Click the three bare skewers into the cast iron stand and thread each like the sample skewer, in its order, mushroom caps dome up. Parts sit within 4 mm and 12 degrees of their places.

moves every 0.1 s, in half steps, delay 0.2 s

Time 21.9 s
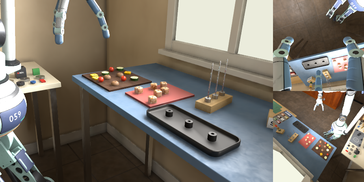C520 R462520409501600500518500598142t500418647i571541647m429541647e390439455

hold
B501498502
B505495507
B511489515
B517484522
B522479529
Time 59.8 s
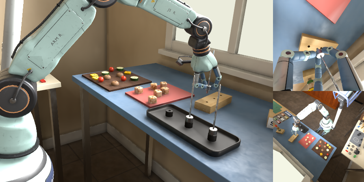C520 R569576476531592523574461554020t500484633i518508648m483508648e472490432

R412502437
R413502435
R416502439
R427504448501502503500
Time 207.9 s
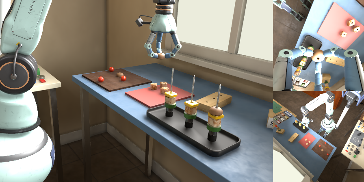C520 R525546466500600500581500559030t500476632i519511632m480511632e444465441

R561496410
R563500411500500500500
R557502419
R548508432
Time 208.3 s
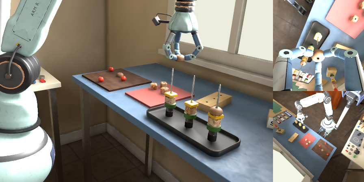C520 R539543446500600500581500559030t500476632i519511632m480511632e453468438

R534510452
R521510470
R510506485t500505497i495495497m507497497
Rt500503498i496496498m505498498
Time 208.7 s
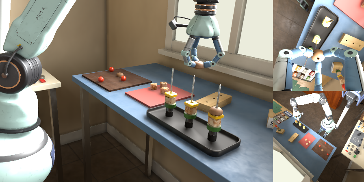C520 R549545431499600501581500559030t500476632i519511632m480511632e463474433

hold
Ri495496497
hold
hold
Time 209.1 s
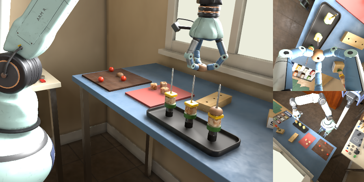C520 R551546429500600500581500559030t500476632i520511632m480511632e464474433

R487508505
R475518510
R480520510
R491520505
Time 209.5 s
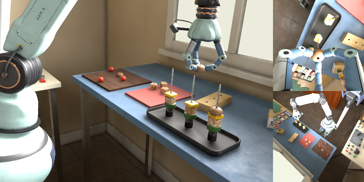C520 R549547430500600500581500559030t500476632i520510632m480511632e463474433

R497520501
R500522500
R499536502
R500552500
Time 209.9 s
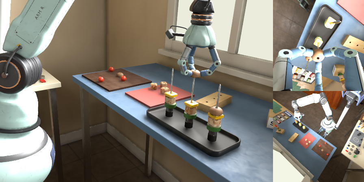C520 R547552431500600500581500559030t500476632i520510632m480511632e462473434

R500566500
R500572500
R498562499
R498542499t500505497i494496496m506496496
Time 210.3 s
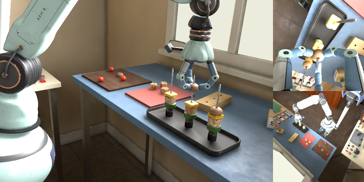C520 R547566431499600500581500559030t500476632i519510632m480511633e465475434

R500520500t500504498i495497497m505497497
hold
hold
R500500500i496497497
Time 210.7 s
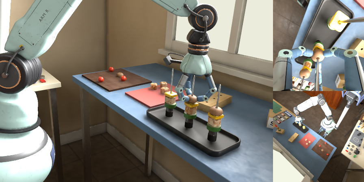C520 R547572431500600500581500559030t500476632i519510632m480510632e467476434

Rt500503498i497498498m504498498
Rt500501499i499499499m501499499
Rt500499500i501501500m499501500
Rt500497500i503502500m497502500
Rt500494500i505503500m495503500
Rt500493501i508505501m492505501
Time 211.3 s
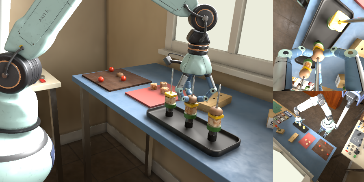C520 R547572431500600500581500559032t500475632i520511632m479511633e467476434

Ri506504502m494504501
hold
Rt500499501
Ri501501500
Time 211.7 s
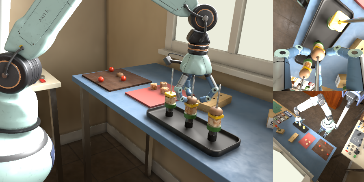C520 R547572431500600500581500559047t500468633i527515633m472515633e467476434

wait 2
R484478488
R464456478
R439450484
R419456497
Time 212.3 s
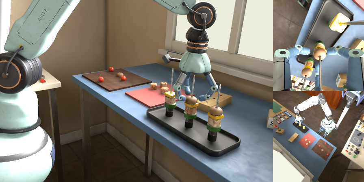C520 R543567428500600500581500559049t500467634i528516633m471516633e462473433

R414464523
R414470549
R422478569
R431486578
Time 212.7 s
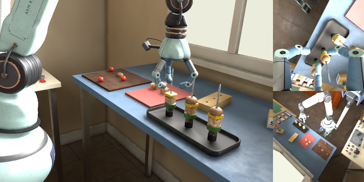C520 R525559433500600500581499559049t500467634i528516633m471516633e444464435

R446498589499500502500
R457510597
R466516602
R472518604
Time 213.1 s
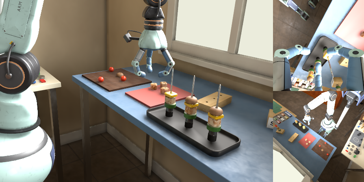C520 R513557449500600499581500559049t500467634i528516633m471516633e435461436

R474520605
R474520603
R474520603
R474520605
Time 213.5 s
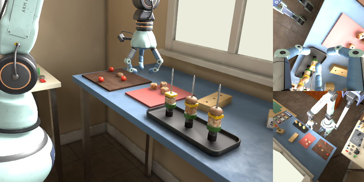C520 R506562474500600499581501559049t500467634i528516633m471516633e436462440

R474520605
R474520605503500499500
R474520605
R474520605
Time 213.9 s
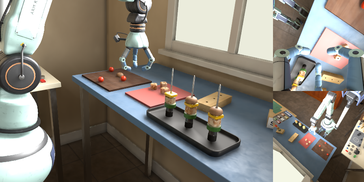C520 R500566496500600499581500559049t500467634i528516633m471516633e441465447

R474520605
R474522605
R473522607
R472520604
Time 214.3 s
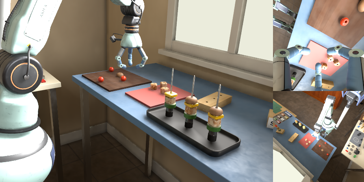C520 R495570516500600499581500558049t500467634i528516633m471516633e444468455

R472520604
R474520605
R473522607
R473522602
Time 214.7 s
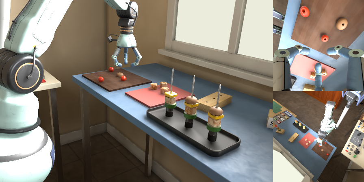C520 R489574538500600499581501558049t500467634i528516633m471516633e448475468

R474518585
R477514566
R484510543
R490508524
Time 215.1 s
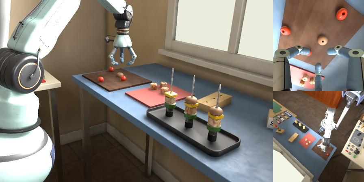C520 R482578560500600499581501558049t500467634i528516633m471516633e449487485

R496504509
hold
hold
hold
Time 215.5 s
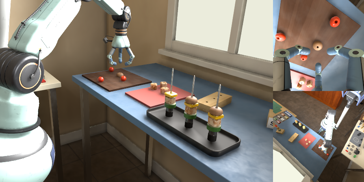C520 R481579563500600500581500559049t500467634i528516633m471516633e448489487

hold
R500520500
R500540500
R500548500498500499500
R500546500
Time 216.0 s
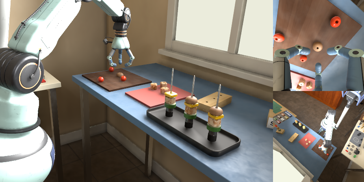C520 R481583563500600500581500559049t500467634i528516633m471516633e449490488

R501538498
R501530498
R500522500
R500516500
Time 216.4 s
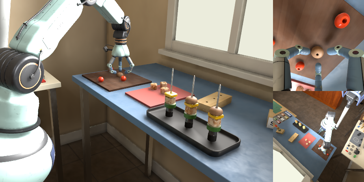C520 R481592563500600499581500558049t500467634i528516633m471516633e450493490

R500508500
hold
R500500500
hold
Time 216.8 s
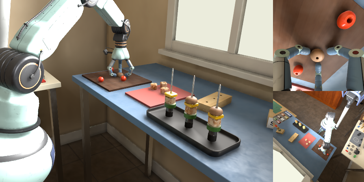C520 R481594563500600499581500559049t500467634i528516633m471516633e450494491

hold
Rt500505499i496497499m505498499
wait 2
Ri495498500m505497500
Rt500507500i495498500
Ri496498500m504497500
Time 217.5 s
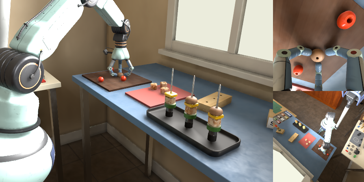C520 R481594563500600499581500559039t500472633i524514633m476514633e450494491

Rt500505500i496497500m505497500
Rt500499499i498499499m502499499
Rt500501498i495497497m505497497
Rt500504496i492495494m508495494
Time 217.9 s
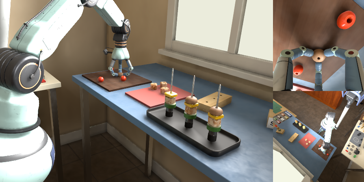C520 R481594563500600499581500559032t500477633i521512633m479512633e450494491

Rt500506496i491495494m509495494
Rt500506497i492496495
Rm508495496
Ri492496496
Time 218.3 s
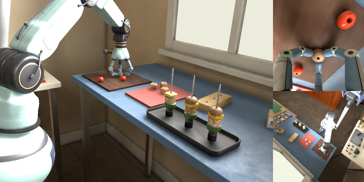C520 R481594563500600499581500559030t500476632i520511632m481512632e450494491

hold
R502484496
R505456489
R517444466
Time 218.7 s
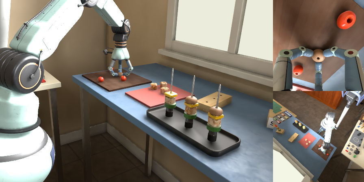C520 R481593563500600499581500559030t500476632i520511632m481511632e450494491

R531448435
R542456414
R545460406
R543464407
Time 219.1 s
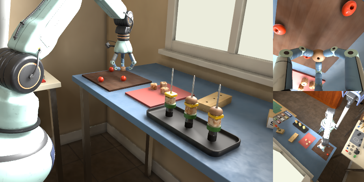C520 R487582550500600500581500559030t500476632i520511632m481511632e450484480

R544464406
R545462406
R546462405
R545464406m507494495
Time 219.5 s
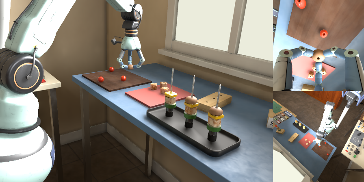C520 R497573529500600500581500559030t500476632i520511632m481511632e450475466

R545464406
R545462406
R545464406
R545464406
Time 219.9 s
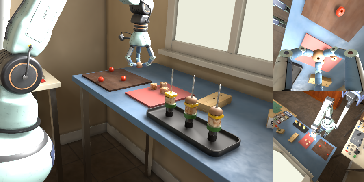C520 R507565509500600500581500559030t500476632i520511632m481511632e448469454

R545464406
R545462406
R547462407
R547464407
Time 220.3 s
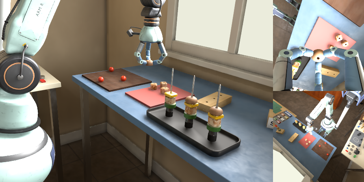C520 R516558490500600500581500559030t500476632i520511632m480510632e446467448

R545464406
R545464406
R545464406
R542472414500500500500
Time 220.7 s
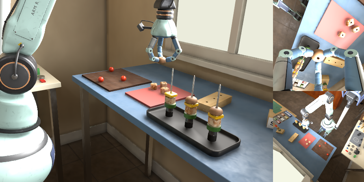C520 R527549467500600500581500559030t500476632i520511632m480510632e447466441

R538486427
R529498445
R517504466
R508504484
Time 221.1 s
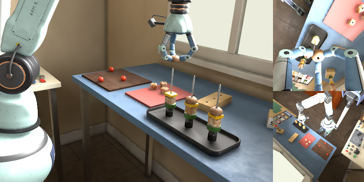C520 R535545452500600501581499559030t500476632i520511632m480510632e450467439

hold
hold
hold
hold
hold
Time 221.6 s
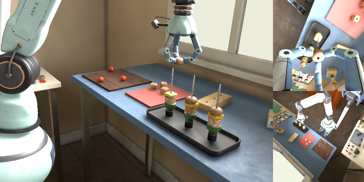C520 R537546449500600500581500559030t500476632i520511632m480510632e451468438

R487508505
R476516508
R481518507
R491520505
R499522502
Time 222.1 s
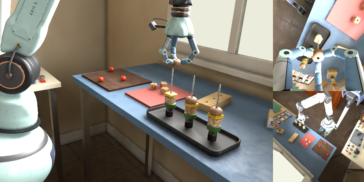C520 R533548450501600500581500559030t500476632i520511632m480510632e449466438

R500524500
R500536500
R500550500
R500566500
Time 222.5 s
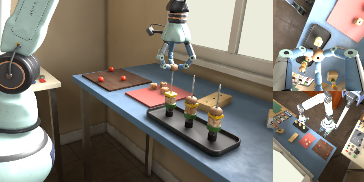C520 R533553450500600500581500559030t500476632i520511632m480510632e450467438

R500572500
R500560500
R500540500
R498522499
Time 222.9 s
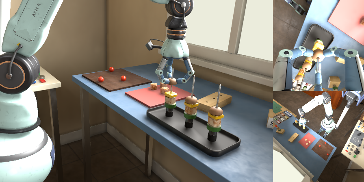C520 R533568450500600500581500559030t500476632i520511632m480510632e455469439

hold
hold
hold
Rt500504497i494497497m506497497
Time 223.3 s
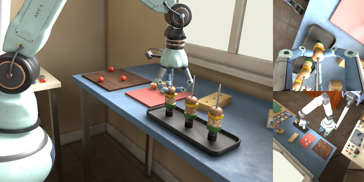C520 R533572450500600500581500559030t500476632i520511632m480510632e456470439

Rt500502499i498499499m502499499
Rt500499500i501501500m499500500
Rt500497500i503502500m497502500
Rt500494500i505503500m495503500
Rt500492501i507505501m492505501
